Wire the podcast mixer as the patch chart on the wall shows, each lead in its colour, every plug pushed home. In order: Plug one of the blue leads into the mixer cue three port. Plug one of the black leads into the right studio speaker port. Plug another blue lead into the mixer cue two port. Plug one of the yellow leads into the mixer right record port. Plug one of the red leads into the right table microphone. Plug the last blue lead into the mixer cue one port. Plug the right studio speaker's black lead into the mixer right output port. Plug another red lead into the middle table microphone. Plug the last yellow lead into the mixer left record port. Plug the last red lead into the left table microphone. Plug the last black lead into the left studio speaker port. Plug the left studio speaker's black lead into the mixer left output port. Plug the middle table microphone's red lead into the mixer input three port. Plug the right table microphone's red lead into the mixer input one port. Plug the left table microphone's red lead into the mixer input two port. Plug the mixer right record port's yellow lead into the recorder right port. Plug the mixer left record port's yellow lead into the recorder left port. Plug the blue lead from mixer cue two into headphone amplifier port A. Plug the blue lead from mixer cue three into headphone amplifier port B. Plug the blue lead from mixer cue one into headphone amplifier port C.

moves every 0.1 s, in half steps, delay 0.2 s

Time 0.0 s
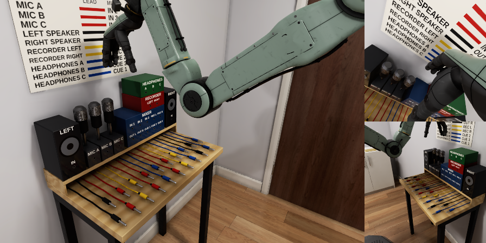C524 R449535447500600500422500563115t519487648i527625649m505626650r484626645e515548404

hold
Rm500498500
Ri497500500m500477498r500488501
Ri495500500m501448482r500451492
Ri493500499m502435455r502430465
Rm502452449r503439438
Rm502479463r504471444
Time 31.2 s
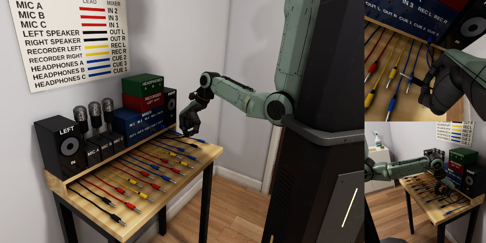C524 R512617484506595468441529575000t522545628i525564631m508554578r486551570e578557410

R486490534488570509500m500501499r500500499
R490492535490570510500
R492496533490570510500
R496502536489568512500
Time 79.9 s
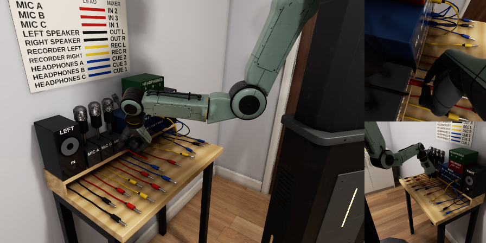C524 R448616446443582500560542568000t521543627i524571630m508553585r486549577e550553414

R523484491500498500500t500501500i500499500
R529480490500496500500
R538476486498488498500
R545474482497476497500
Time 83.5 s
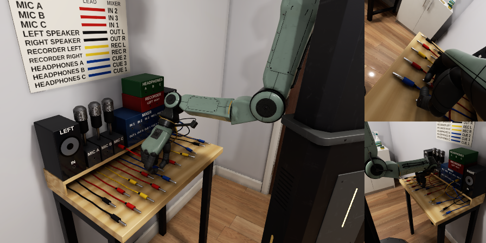C524 R481629432500600499439500421005t522539629i524574631m508552589r486549580e568556416

R503508497500498500500
R508516492500496500500
R510524490500496500500
R510528490500496500500
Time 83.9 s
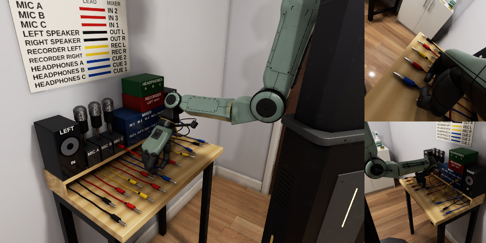C524 R482630432500600500440500420005t522539629i524574631m508552589r486549580e568556416

R508526494
R502518498
R500508500
R500502500
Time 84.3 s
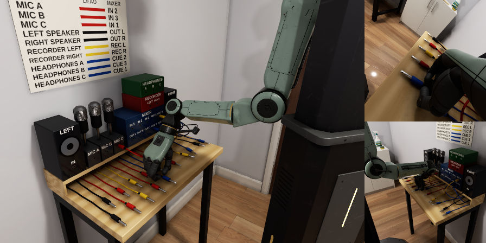C524 R484635430500600500442500418005t522539629i524574631m508552589r486549580e569556416

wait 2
Rt500503500i500497500
Rt500504500i501495500
hold
Rt500504500i501495500
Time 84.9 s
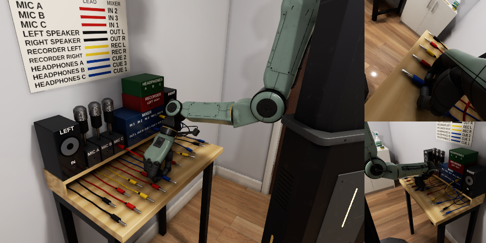C524 R484636430500600499442500418003t522540629i524572630m508552589r486549580e569556416

Ri500496500
Rt500503500i500496500
Rt500500499i500499499r500500499
Rt501505497i501495498m500500497r500500497
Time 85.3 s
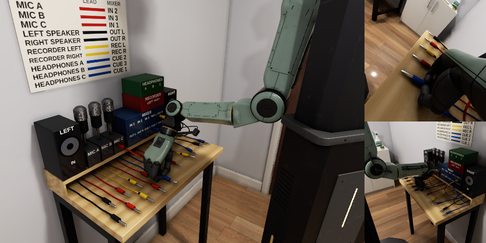C524 R484636430500600499442500418000t522544629i525567631m508552589r486549580e569556416

Rt501509495i502491495m500500496r500500496
Rt501510495
Rm500500496r500500497
R502496500i501492496m500500496r500500497
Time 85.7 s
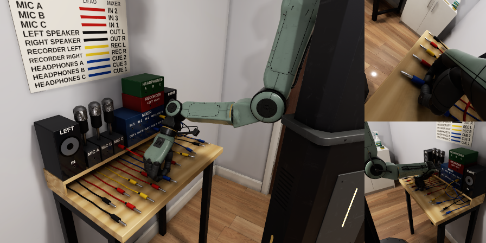C524 R484636430500600500442500418000t523545628i526565630m508552586r486549577e569556416

R505490497r500500497
R512482491502508498500m500500496r500501497
R524474483505518497500r500501497
R531466480505530495500m501500496r500501497
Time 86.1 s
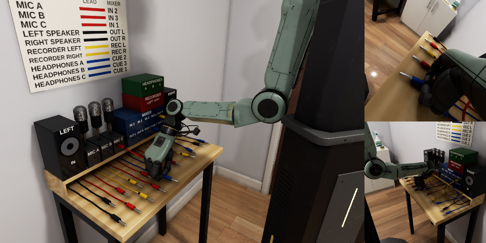C524 R484635429500600500441500419000t522545628i526565630m508552582r486549573e569557416

R528462484506546493500
R518468492504556491500m500501497r500501497
R502476502502558490500
R487482511500560490500
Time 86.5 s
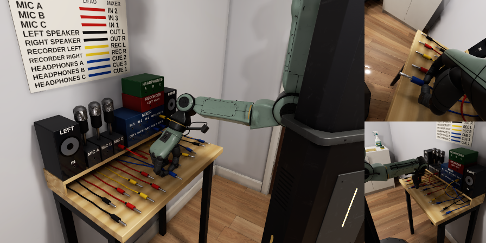C524 R491627426506600503421506439000t522545628i526565630m509552578r486550570e582557408

R482486514500560492500
R480488516500560492500
R480488516498560491500
R480486516497560493500
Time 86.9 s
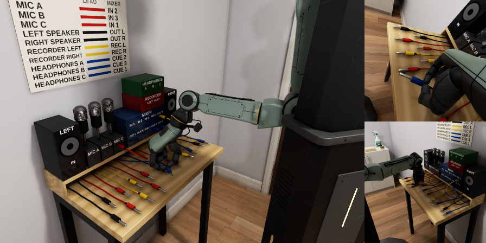C524 R488624428514599499403513480000t522545628i526565630m508553576r486551568e588556406

R480486516495560493500
R480488516494562492500
R481488518494562492500
R484486523491566494500
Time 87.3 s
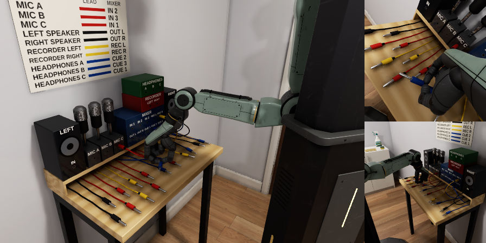C524 R484621431517598488405520526000t522545628i526565630m508553576r486551568e586556408

R487486528488570497500
R494488534488570499500
R499488539485570501500
R501490539485570503500
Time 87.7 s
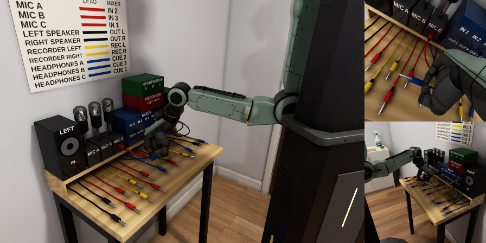C524 R481618436510596472431527567000t522546628i526565630m508553576r486551568e582557410

R503490540487572505500
R503490540486572507500
R503492542488570509500
R504496546490570510500
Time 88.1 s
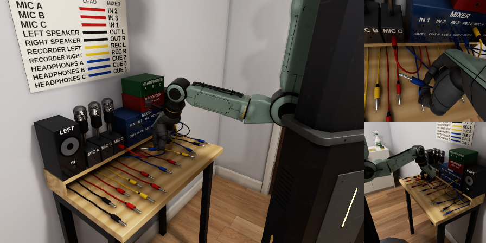C524 R480615445488591461474535590000t522546628i526565630m508553576r486551568e580557410

R505500550489570512500
R504508556491570514500
R501514560493568515500
R498520555497562514500
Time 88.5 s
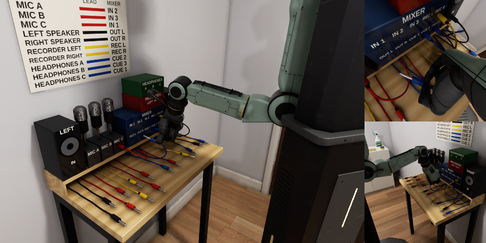C524 R480615456460585467521543588000t522546628i526565630m508553576r486551568e579557410

R496528546499554512500
R492532535504542511500
R490530524506532508500
R491522514505522505500
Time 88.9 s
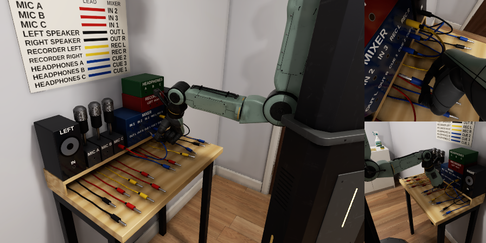C524 R478620468440579488551550570000t522546628i526565630m508553576r486551568e576557412

R494514507503512503500
R500506502502506500500
R500502500
hold
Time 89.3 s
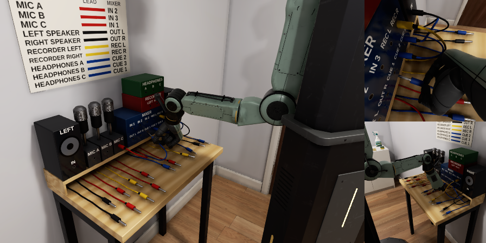C524 R477624472437577499559549564000t522546628i526565630m508553576r486551568e574557413

hold
R499498504
R496496507
R494496509
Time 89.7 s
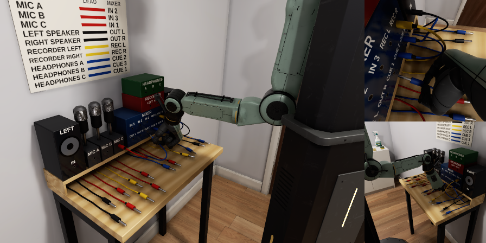C524 R477624472437577499560549563000t522546628i526565630m508553576r486551568e574557413

R494498507
R492500506
R492500506
R490498506
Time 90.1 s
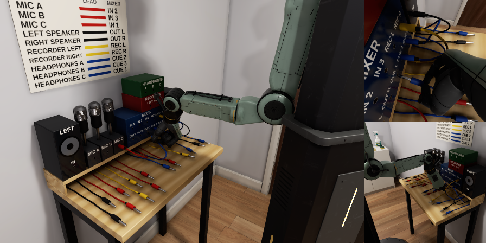C524 R476623473437577499560549563000t522546628i525565630m508553576r486551568e572557413

R492498506
R495492505501496494500
R497486505503494488500
R499480506504492484500
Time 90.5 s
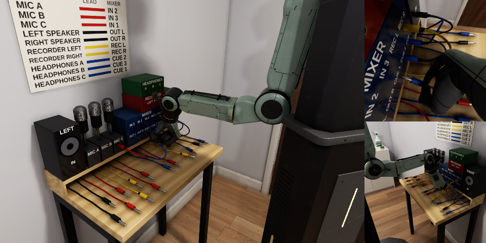C524 R474623475437578499560549563000t522546628i525565630m508553576r486551568e571557414

R498476508504492481500
R498476508506492481500
R500476508506492481500
R499478506504492484500
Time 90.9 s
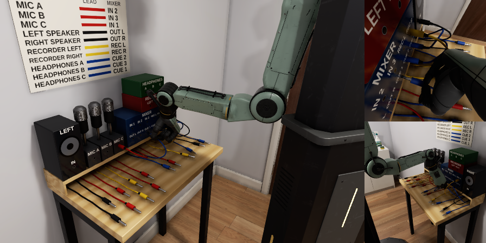C524 R476620475448585498562539568000t521546628i525565630m508553576r486551568e567556416

R499484504503494488500
hold
R500494502
hold
